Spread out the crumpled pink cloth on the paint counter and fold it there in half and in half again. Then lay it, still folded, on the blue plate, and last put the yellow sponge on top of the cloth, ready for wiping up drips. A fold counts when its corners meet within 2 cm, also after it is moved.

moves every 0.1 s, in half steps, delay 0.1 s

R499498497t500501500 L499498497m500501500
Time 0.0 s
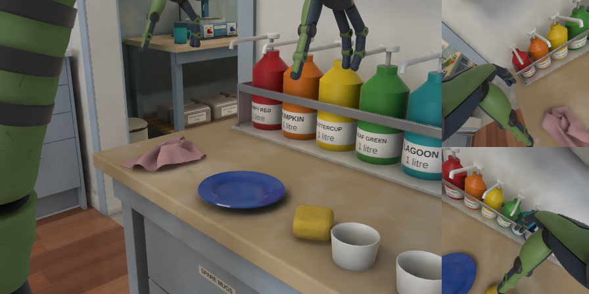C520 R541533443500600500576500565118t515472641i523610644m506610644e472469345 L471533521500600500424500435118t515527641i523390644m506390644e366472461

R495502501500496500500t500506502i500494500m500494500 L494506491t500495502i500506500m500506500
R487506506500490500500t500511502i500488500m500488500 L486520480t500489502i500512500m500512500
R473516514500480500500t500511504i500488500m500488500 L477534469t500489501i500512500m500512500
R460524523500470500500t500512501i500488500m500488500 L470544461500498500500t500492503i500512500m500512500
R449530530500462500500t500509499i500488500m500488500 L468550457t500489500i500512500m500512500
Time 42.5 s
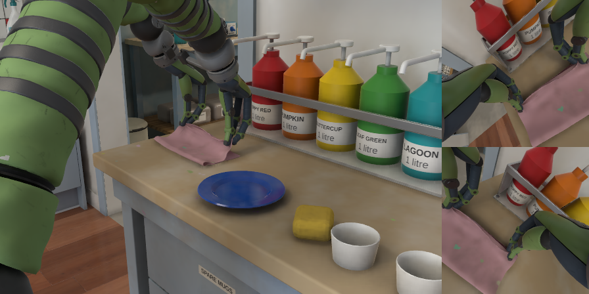C520 R504582503493599492566511574000t515529646i524543645m506543644e465493400 L477581536490599495413489452000t515468646i523455644m506456644e396481471

R471478475 L469484474
R471484475 L467486473
R472488476 L471488475
R481492481 L480492483
hold
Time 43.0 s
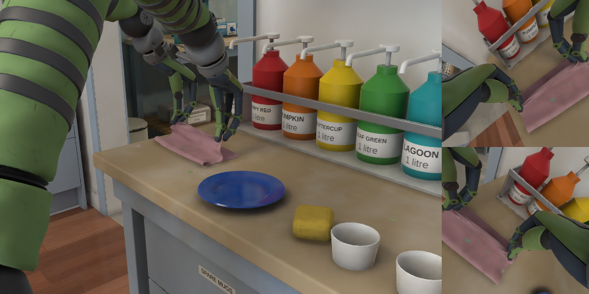C520 R499578499493599492566510574000t515529646i524543645m506543644e461489396 L471579532490599495413489452000t515468646i523455644m506456644e390478468

L497496493
hold
R499498497
hold
L499498497
hold
R495490492 L494490494
R484476483 L486476489
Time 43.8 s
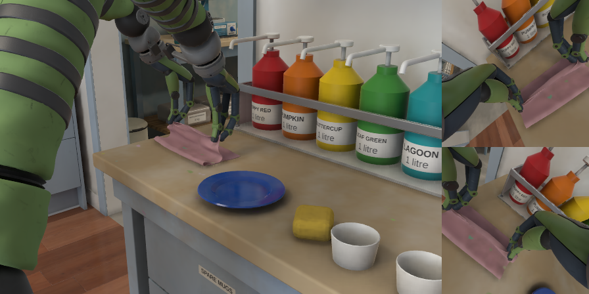C520 R497578498493599492566511574000t515529646i524543645m506543644e460488395 L470578531490599495413489452000t515468646i523455644m506456644e389477467

R468462471 L471462478
R451458458 L455458466
R439466451 L444466457
R433480445 L437480450
R434494448 L439494451
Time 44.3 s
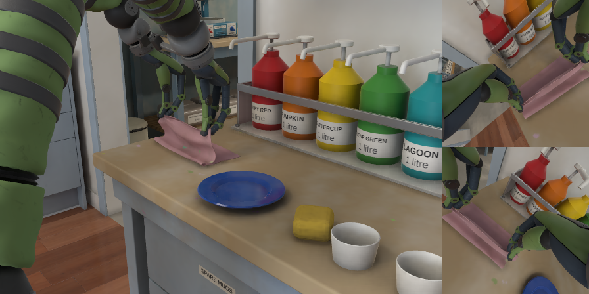C520 R491573492494599492566510574000t515529646i524543645m506543644e456482389 L464573527490599495413489452000t515468646i523455644m506456644e381474463

R440504452 L444504454
R463504468 L463502468
R494494494 L494494491
R530490521 L527490517
R558494540 L554494538
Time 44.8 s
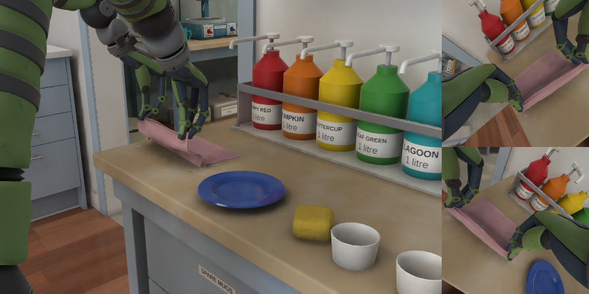C520 R481572485494599492566510574000t515529646i524543645m506543644e451478382 L455572520490599495413489452000t515468646i523455644m506456644e371471459

R572506551 L567506548
R575524553 L571524553
R570538550 L569538549
R562548545 L563548546
R554550538 L554550538
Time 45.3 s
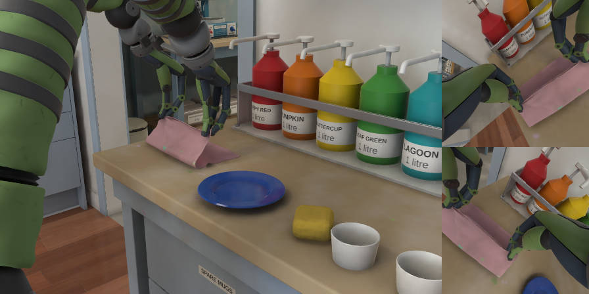C520 R494575495493599491566511574000t515529646i524543645m506543644e458485392 L467575529490599495413488452000t515468646i523455644m506456644e385475465

R547550531 L544550532
R535548524 L535548524e551530529
R526546516 L526544516e540526522
R517534510 L517534510e529520518
R510522504 L510520504e517514510
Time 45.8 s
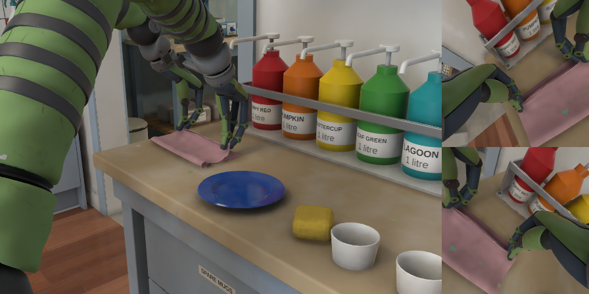C520 R503585501493599491566511574000t515529646i524543645m506543644e464493400 L476585536490599495413488452000t515468646i523455644m506456644e396482471

R504508500 Le509508505
hold
hold
hold
Rt500502500i499498499m500501500 Lt500498500i500500499m500499500
Rt500499500i500505499m500506500 Lt500502500i500495500m500494500
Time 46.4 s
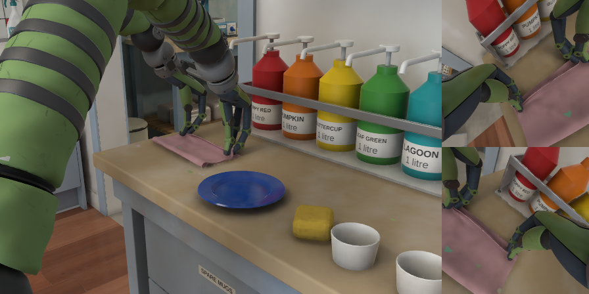C520 R504588502493599492566511574000t515529646i524543645m506543644e465495401 L477588536490599495413489452000t515468646i523455644m506456644e398483472

Rt500496500i500512499m500512500 Lt500506500i500490500m500489500
Rt500495500i500513500m500512500 Lt500507500i500489500m500488500
Rm500508500
hold
hold
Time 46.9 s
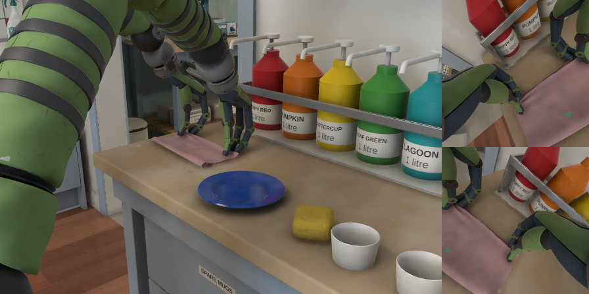C520 R504588502493599492566511574017t514525646i523557644m506557644e465495401 L477588536490599495413489452016t515473646i523443643m506442644e398483472

Lt500502500
hold
R499500497 L499500497
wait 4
R503500499 L503498502
R511500505 L509500508
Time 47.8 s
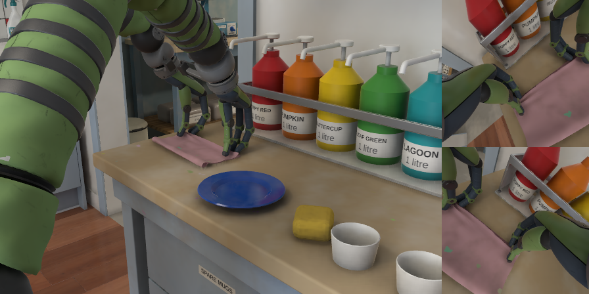C520 R504588502493599492566511574017t514525646i523557644m506557644e465495401 L477588536490599495413489452017t515475646i523443643m506442644e398483472

R518500509 L515500514
R524500515 L519500519
R526500516 L521500522
R526502516 L521502520
R520502513 L516500517
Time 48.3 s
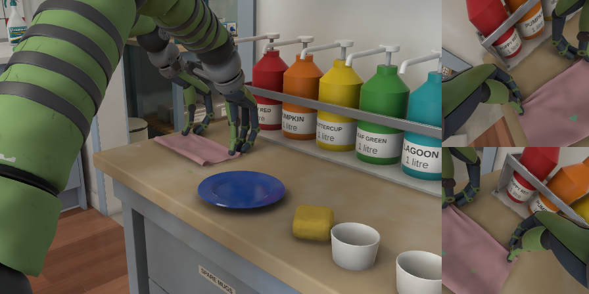C520 R508588505493599491566511574017t514525646i523557644m506557644e467497403 L480588540490599495413489452017t515475646i523443643m506442644e401485474

L511500509
R507490500t500494500i500505500m500505500 L505490503t500507500i500494500m500495500
R503472499t500490500i500509500m500507500 L503470499t500510500i500493500m500493500
R504448493t500493500i500505500m500504500 L498452499501502498500t500510500
R503428483503498499500t500493500i500506500m500507500 L494438499501506498500t500503500
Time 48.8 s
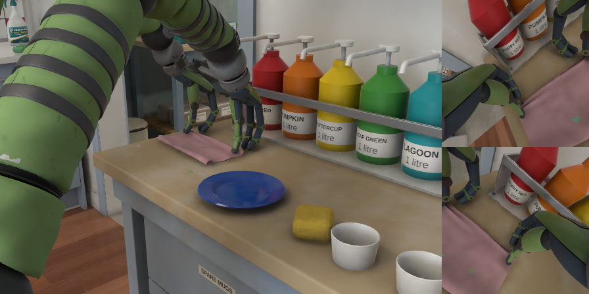C520 R510587506493599491566511574030t515518647i523563644m506563644e469499404 L482587542490599495413489452031t515483647i523437643m506437644e403487475

R506420459504494498500t500491499i500510500m500511500 L487442499500516496500t500499500
R508422425508488495500t500486499i500515500m500515500 L480454497500528496500
R513426398509482494500t500484498i500516500m500516500 L476468497501538494500
R516430378511480493500t500483497i500516500m500517500 L473476495501544491500
R518436371510478495500t500488498i500511500 L470480496502548489500
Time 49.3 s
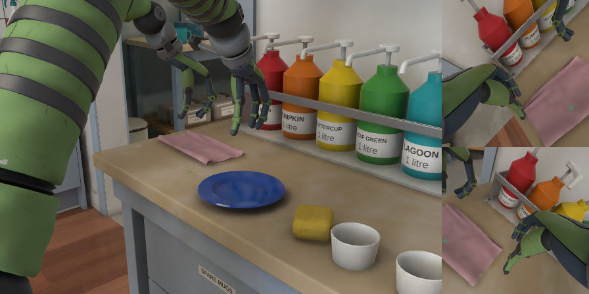C520 R512572495497600495561506579067t515500645i523582644m506582644e469488392 L479578542492600497406491466033t515483647i523436643m506435644e396485476

R521444365508478495500 L467482496502548489500
R526456361505478496500 L467484496502550489500
R532470360504480498500 L468490495502550489500
R535480359503482499500 L471494494501550491500
R539488360500484500500 L474498493501550494500
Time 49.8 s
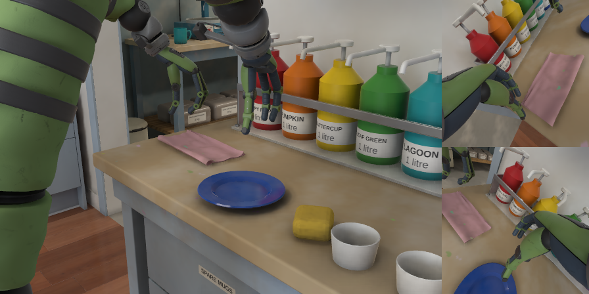C520 R517563469500600500549500587085t515491644i523590644m506591644e474474364 L473575542498600500400498500033t515483647i523436643m506435644e385486482

R540492358499484502500 L476500493499550497500
R542494359499484502500 L479502492500550500500e506520525
R542496359499484502500 L481504493500550500500e511522523
R542496359500482500500 L482506491500550500500
R539496364500484500500 L482508491500550500500
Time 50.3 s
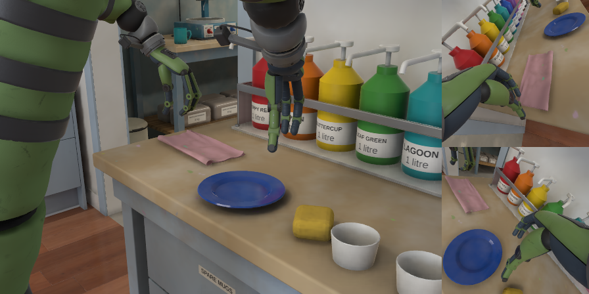C520 R526562441500600500539500592085t515491643i523590644m506591644e480471339 L469576541500600501406500534033t515483647i523436643m506435644e384490487

R536496372500484500500 L482510491500550500500
R532496391498486499500 L483510490500550500500
R524496414 L482510491500548500500
R517498442497492501500 L483510490499548502500
R508498467499496502500 L485508491499544502500
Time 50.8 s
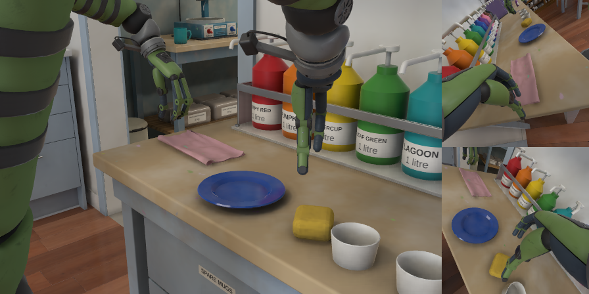C520 R532561419500600500530500595085t515491643i523590644m506591644e478471321 L466578539501600501423500563033t515483647i523436643m506435644e386495492

L485508493499538502500
R501498494500500500500 L489506495500528500500
L491502495500518500500
L496500495
hold
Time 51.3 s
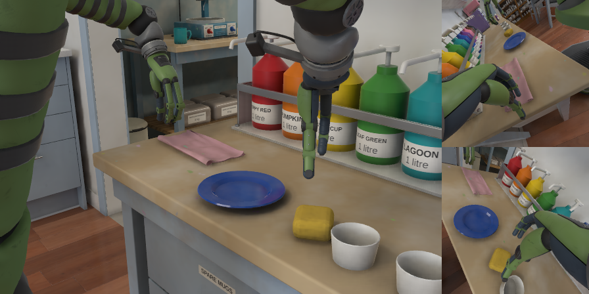C520 R533561416500600500529500596085t515491643i523590644m506591644e477471319 L464579538500600500438500579033t515483647i523436643m506435644e388498495

hold
hold
L517500499500502500500
L534504498500504500500
L550514498500506500500
L555526498500506500500
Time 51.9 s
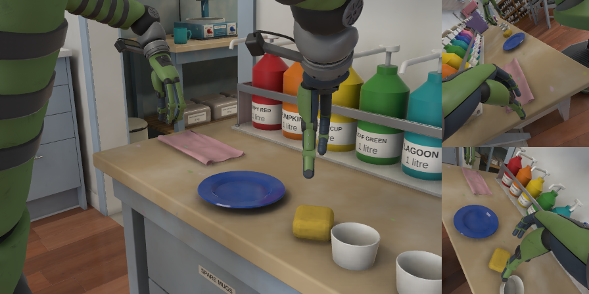C520 R533561416500600500529500596085t515491643i523590644m506591644e477471319 L466579538500600500440500580033t515483647i523436643m506435644e390500496

L542536497
L525544497
L509540496
L503532499t500497500i500502500m500503500
L500520496t500495500i500504500m500505500
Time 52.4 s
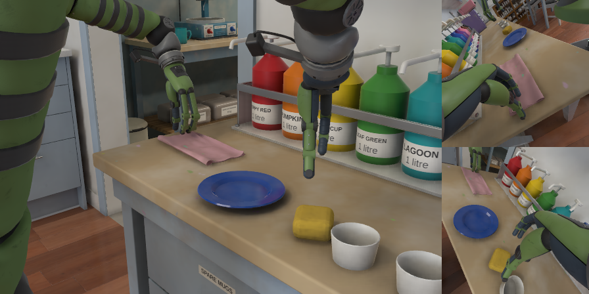C520 R533561417500600500529500596085t515491643i523590644m506591644e477471319 L473587538500600500442500581033t515483647i523436643m506435644e396505498

L501510494t500495500i500504500m500505500
L502502492t500495500i500504500m500505500
L505502491t500495500i500504500m500505500
L505502491t500495500i500504500m500505500
L504502490t500495500i500504500m500505500
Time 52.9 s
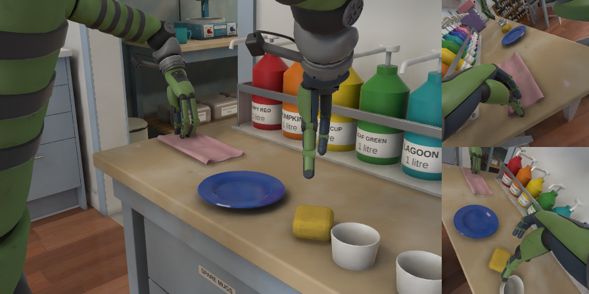C520 R533561416500600500529500596085t515491643i523590644m506591644e477471319 L474589537500600500442500581020t515478647i523442643m506443644e396506498

L504502490t500495500i500504500m500505500
L504502490t500495500i500504501m500505500
L504502490t500495500i500504501m500505500
L502502492t500495500i500504500m500505500
L502502492t500495500i500505500m500505500
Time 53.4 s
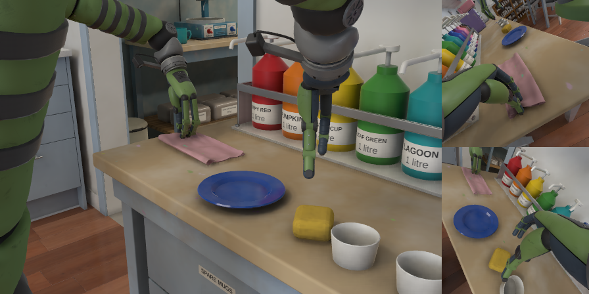C520 R533561416500600500529500596085t515491643i523590644m506591644e477471319 L475589536500600500442500581008t515473646i523449644m506451644e397505498

L502502492t500495500i500505500m500505500
Li500505500m500505500
L500502496i500505500m500505500
Lt500499500i500502500m500501499
Lt501496500i499501499m500501499
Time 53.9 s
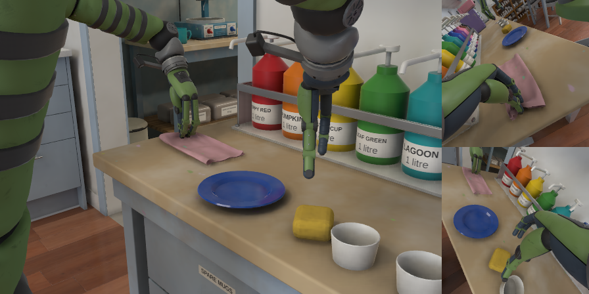C520 R533561416500600500529500596085t515491643i523590644m506591644e477471319 L476589535500600500442500581001t514472646i523456644m506457645e397505498

Lm500501499
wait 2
L499490497
L501476494
L506460490
L509450485
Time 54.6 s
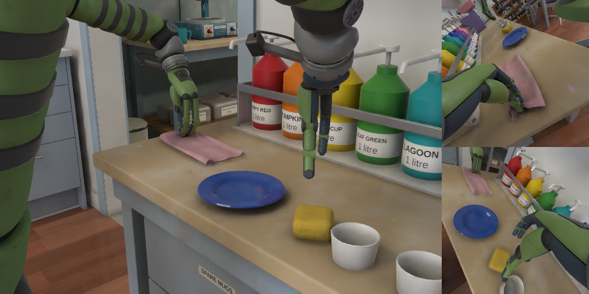C520 R533561417500600500529500596085t515491643i523590644m506591644e477471319 L476587534500600500442500581001t515472646i523455644m506456644e397505497

L511450481
L510458483
L507472488
L502486492
hold
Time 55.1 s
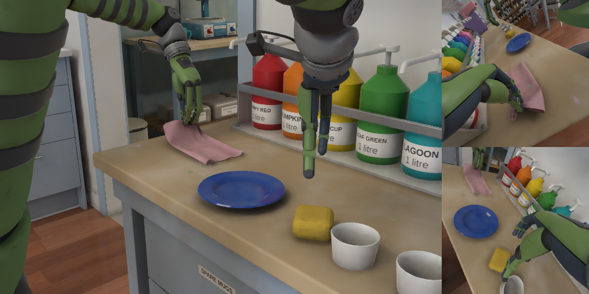C520 R533561416500600500529500596085t515491643i523590644m506591644e477471319 L478579532500600500442500581001t515472646i523455644m506456644e397502495

hold
hold
L507486488
L516474477
L530460462
L539456451
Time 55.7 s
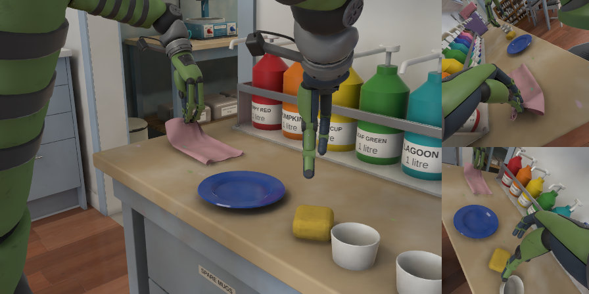C520 R533561417500600500529500596085t515491643i523590644m506591644e477471319 L479577530500600500442500581001t515472646i523455644m506456644e397501494

L546460444
L550470437
L552488434500498500500
L553502432
L551518435500496500500
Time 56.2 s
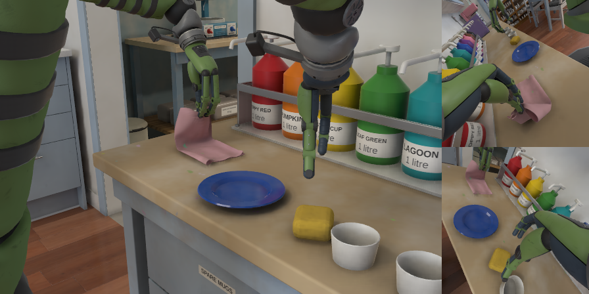C520 R533561416500600500529500596085t515491643i523590644m506591644e477471319 L489571518500600500441500581001t515472646i523455644m506456644e400498490

L549530439
L542540446
L535546454
L526546465e524508496
L518544474
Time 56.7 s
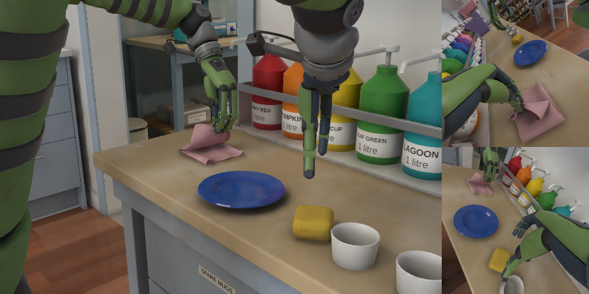C520 R533561416500600500529500596085t515491643i523590644m506591644e477471319 L498578507500600500440500580001t515472646i523455644m506456644e405498488

L514538481
L508534486
L505524491
L500512496
hold
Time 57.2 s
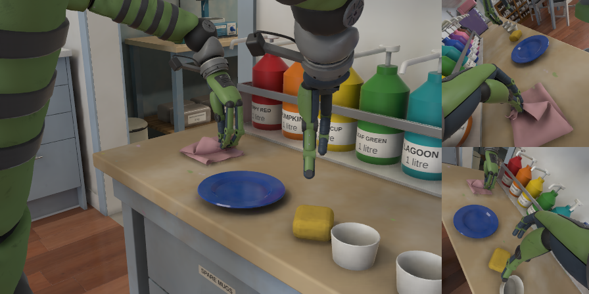C520 R533561416500600500529500596085t515491643i523590644m506591644e477471319 L501586504500600500440500580001t515472646i523455644m506456644e408500488

hold
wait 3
Lt500499500i500497500m500497500
Lt500504500i501490500m500489500
Lt500508500i500485500m500485499
Lm500487499
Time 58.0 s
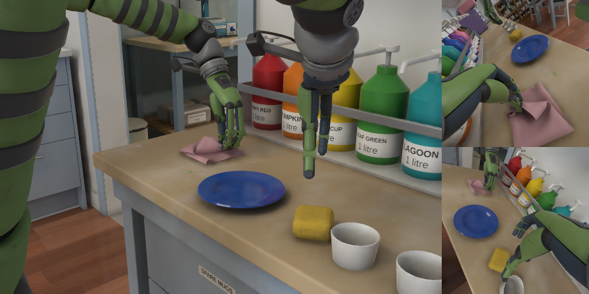C520 R533561416500600500529500596085t515491643i523590644m506591644e477471319 L501586504500600500440500580009t515473646i523448644m506449644e408500488

Li500493500m500492500
hold
hold
hold
hold
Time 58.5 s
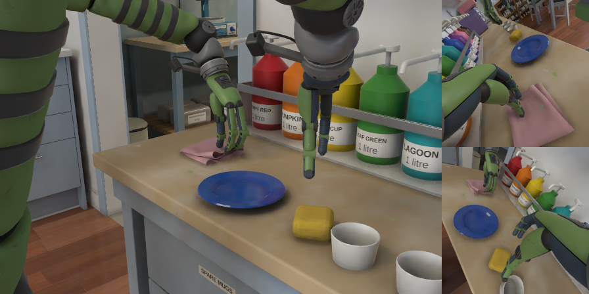C520 R533561416500600500529500596085t515491643i523590644m506591644e477471319 L501586504500600500440500580025t515479647i523439644m506438644e408500488

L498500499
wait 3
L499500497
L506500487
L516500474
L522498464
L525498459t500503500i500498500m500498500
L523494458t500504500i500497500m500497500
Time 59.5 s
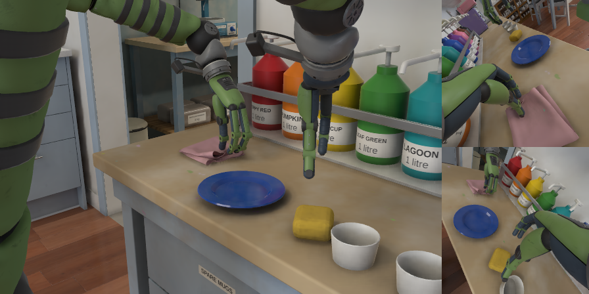C520 R533561416500600500529500596085t515491643i523590644m506591644e477471319 L503586501500600500440500580025t515479647i523439644m506438644e409500487

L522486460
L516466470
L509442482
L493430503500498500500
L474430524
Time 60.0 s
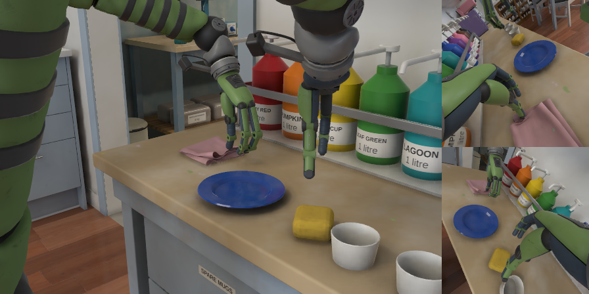C520 R533561416500600500529500596085t515491643i523590644m506591644e477471319 L507582495500600500440500580032t515482647i523436644m506435644e411498484

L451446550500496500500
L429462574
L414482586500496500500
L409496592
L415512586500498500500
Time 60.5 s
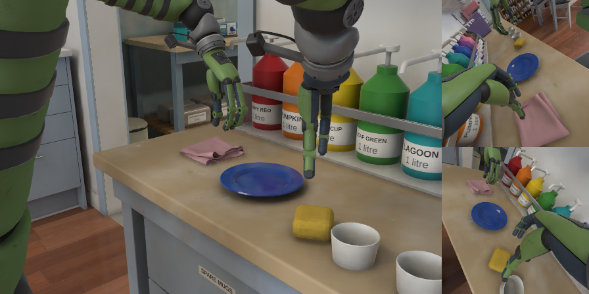C520 R533561416500600500529500596085t515491643i523590644m506591644e477471319 L498572504500600500439500579032t515482647i523436644m506435644e403494485

L425524576
L442528561
L457524544
L473514525
L487506511500500500500
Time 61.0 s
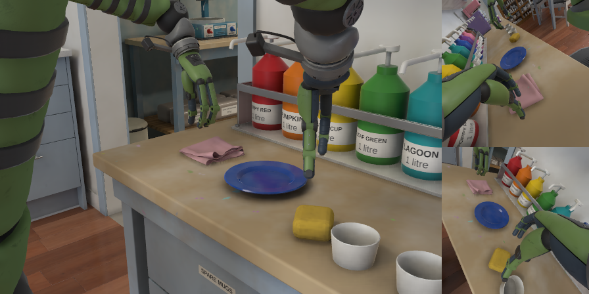C520 R533561416500600500529500596085t515491643i523590644m506591644e477471319 L484576519500600500438500578032t515482647i523436644m506435644e396496490

hold
hold
hold
R493500515500494500500t500503500i500495499m500494500 L488498512e503500499
R487502537500486500500t500509501i500489499m500489500 L476498523
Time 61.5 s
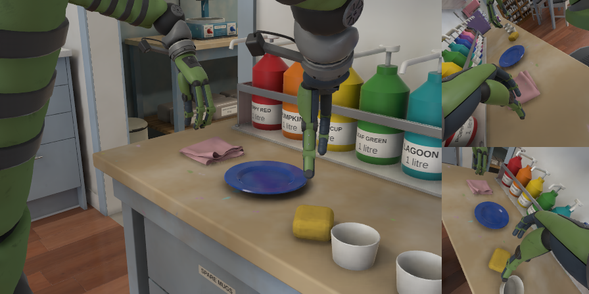C520 R533561417500600500529500596084t515491643i523590644m506591644e477471319 L482577521500600500438500578032t515482647i523436644m506435644e395496490

R480504567500476500500t500510502i500488500m500488500 L464498536
R473504594500468500500t500512502i500488500m500488500 L457498544
R466506613500462500500t500512501i500488500m500488500 L455498547
R464506623500458500500t500512501i500488500m500488500 L455498547
R463508630502456501500t500512501i500488500m500488500 L458498542
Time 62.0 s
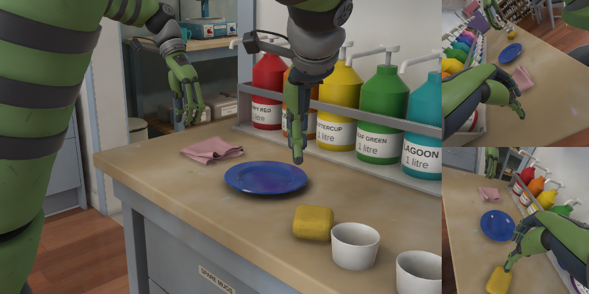C520 R529562432500600499511501599047t515509646i523570644m506571644e483472329 L475577528500600500438500578032t515482647i523436644m506435644e393496492

R462508631502456501500t500506500i500495500m500495500 L465498535
R462508631502456501500t500505500i500496500m500496500 L476498523
R459510632503456499500t500501500i499500500m500499500e540544614
R459514632503456499500t500502501i499498500m500498500
R457518628501456498500t500502500i500499500
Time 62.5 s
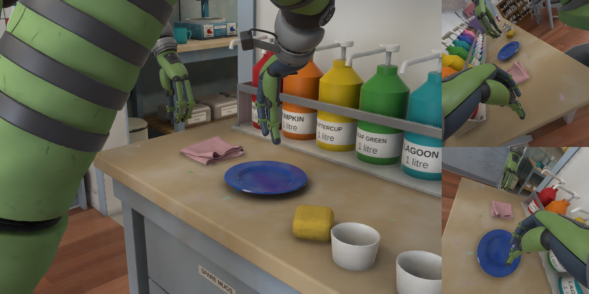C520 R522564459500600499480500598029t515518647i523562644m506562644e492478350 L470577534500600500438500578032t515482647i523436644m506435644e391498494

R455524627501458498500t500503500
R452530625500460496500 L499498497
R451538622501462494500t500501500
R450544620500464493500
R450544617501464494500
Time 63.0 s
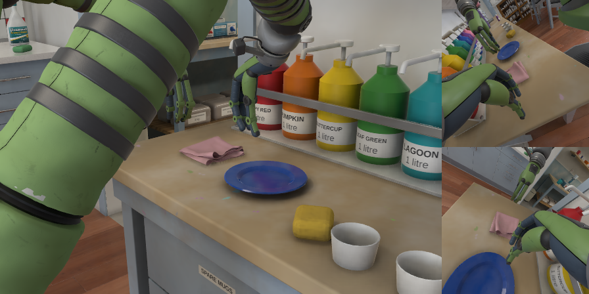C520 R513570484502600499453502588025t515521647i523561644m506561644e497490374 L470577534500600500438500578032t515482647i523436644m506435644e391498494

R452546609501466494500
R460548588500472496500
R469552563500480496500
R483556536
R490556517501494498500
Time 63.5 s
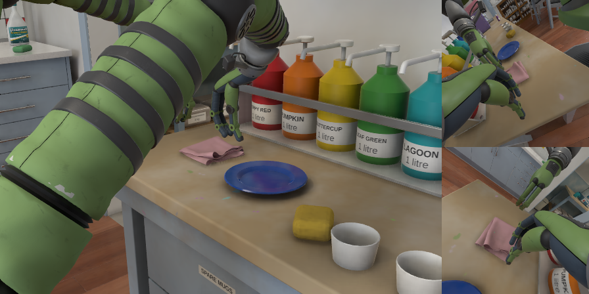C520 R505580503506600500437504577025t515521647i523561644m506561644e497505395 L470577534500600500438500578032t515482647i523436644m506435644e391498494

R497546505
R498534499t500502500i500498500m500497500
R498520499t500504500i500495500m500495500
R497508501t500504500m500495500
R496502502t500504500i500495500m500495500
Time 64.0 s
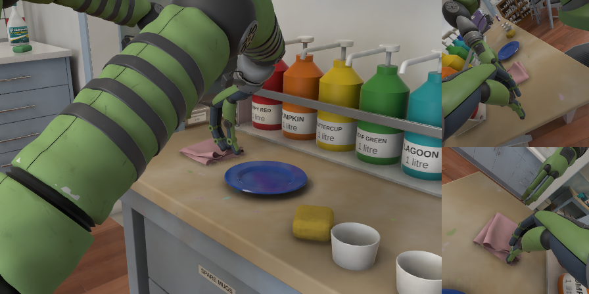C520 R504588505506600500436504576019t515523647i523557644m506557644e497510398 L470577534500600500438500578032t515482647i523436644m506435644e391498494

R496498502t500504500i500495500m500495500 L499498497
R493500503t500504500i500495500m500495500
R493498503t500504500i500495500m500495500
R493498503t500504500i500495500m500495500
R496498502i500495500m500494500
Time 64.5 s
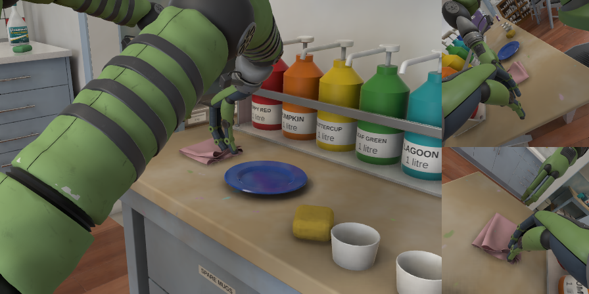C520 R503588506506600500436504576008t515527647i523550644m506549644e497510399 L470577534500600500438500578032t515482647i523436644m506435644e391498494

R496498502t500504500i500495500m500494500
R496498502i500495500m500494500
Rt500504499i500494499
Rt500499500i499498499m500498499
R498500499t501503500i499497499m500497498
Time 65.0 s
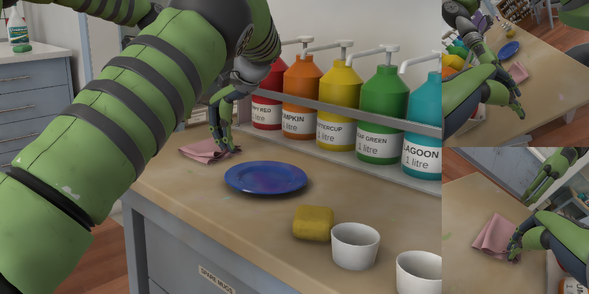C520 R503588507506600500436504576000t515528646i524543644m506543645e496511400 L470577534500600500438500578032t515482647i523436644m506435644e391498494

Rt501504500
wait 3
R499488497
R498476499
R495462501
R492456502
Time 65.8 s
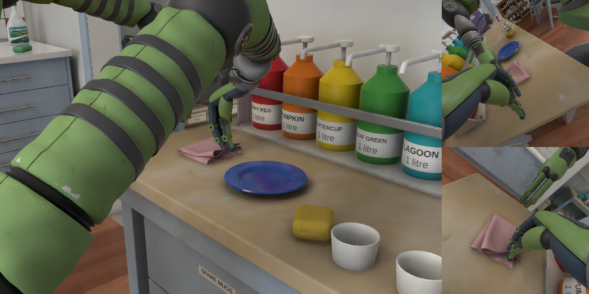C520 R502586507506600500436504576000t515528646i524543644m507543644e496511400 L470577534500600500438500578032t515482647i523436644m506435644e391498494

R489458503
R489466503
R492476502
hold
hold
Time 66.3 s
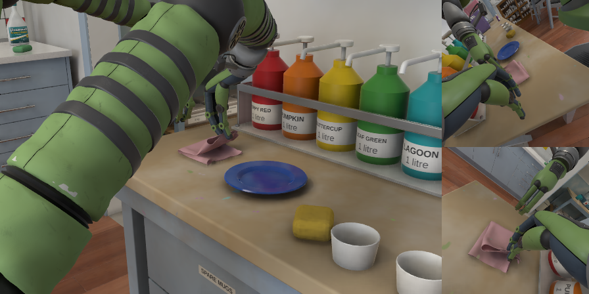C520 R501580508506600500436504576000t515528646i524543644m507543644e494509400 L470577534500600500438500578032t515482647i523436644m506435644e391498494

hold
hold
R494484491
R488476485500504500500
R489486477500512500500
R497508470500520500500
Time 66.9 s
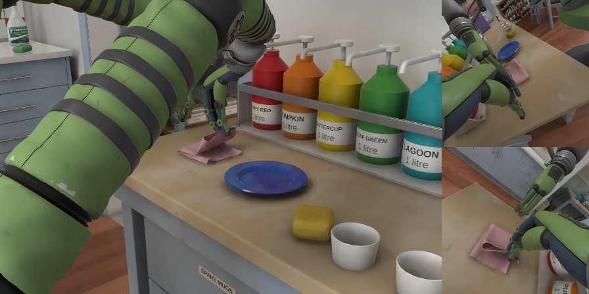C520 R499577507506600500436504577000t515528646i524543644m507543644e494508399 L470577534500600500438500578032t515482647i523436644m506435644e391498494

R504530470500518500500
R508542475e505488484
R510544480500506500500
R509542485
R507528488
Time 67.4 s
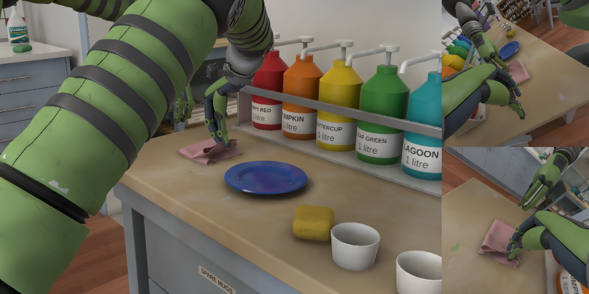C520 R500584503506600499444504583000t515528646i524543644m507543644e494503395 L470577534500600500438500578032t515482647i523436644m506435644e391498494

R502516492
hold
hold
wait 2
R501498494t500503500i499500499m499499499
R504498493t500498500i500508500m500508500
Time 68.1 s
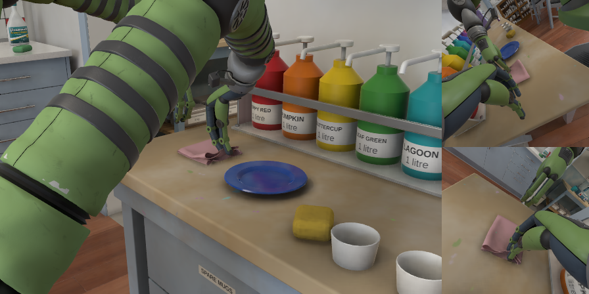C520 R501587502506600499444504583000t515528646i524543644m507543644e495503394 L470577534500600500438500578032t515482647i523436644m506435644e391498494

R506498490t500493500i500516500m500515499
R507498488t500492500i500517500m500515499
R507496488m500512500
R509496489
R509496489t500498500
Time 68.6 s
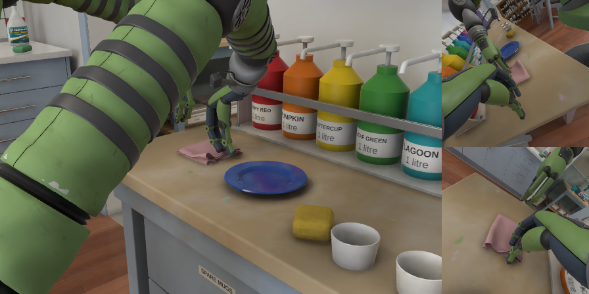C520 R502587501506600499444504583024t515521647i523561644m506559643e495503393 L470577534500600500438500578032t515482647i523436644m506435644e391498494

R507498488
R507498488
R507496488
R508478486
R510458483t500497500i500503500m500503500
